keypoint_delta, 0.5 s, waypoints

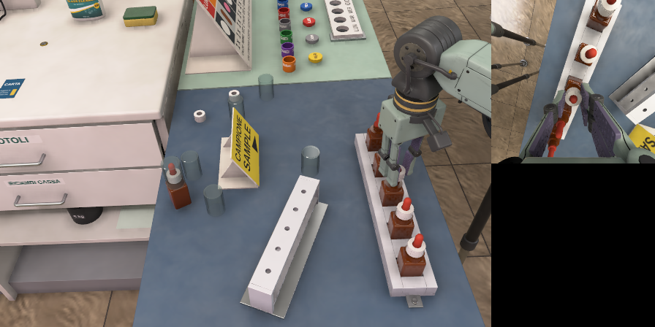R 227 601 559, 0 100 0, -95 0 -33, 25. Base. Camera 715, -6 71 70, 100 8 0

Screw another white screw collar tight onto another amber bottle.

R499510503496500498505500501 B500500500
